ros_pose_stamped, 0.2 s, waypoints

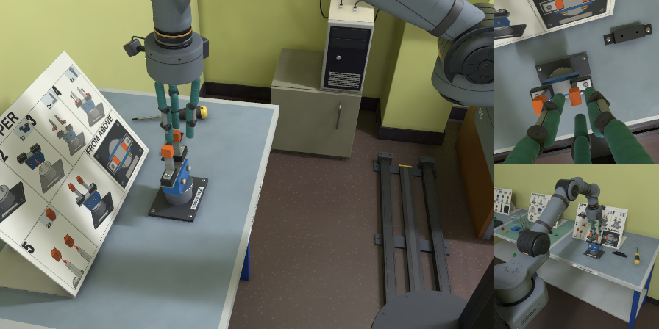R 716 14 175, 8 -2 -100, 49 -87 6, 32. Base. Camera 436 707 733, 15 -73 -67, -98 -19 -1
pose: {position: {x: 0.7160, y: 0.0139, z: 0.1746}, orientation: {x: 0.967, y: 0.253, z: 0.034, w: 0.022}}
gripper: {position: 0.0319}
base: {forward: 0.0000, left: 0.0000, turn_left: 0.000}

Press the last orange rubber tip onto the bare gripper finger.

pose: {position: {x: 0.6765, y: 0.0145, z: 0.2210}, orientation: {x: 0.966, y: 0.254, z: 0.037, w: 0.027}}
gripper: {position: 0.0600}
base: {forward: 0.0000, left: 0.0006, turn_left: 0.000}
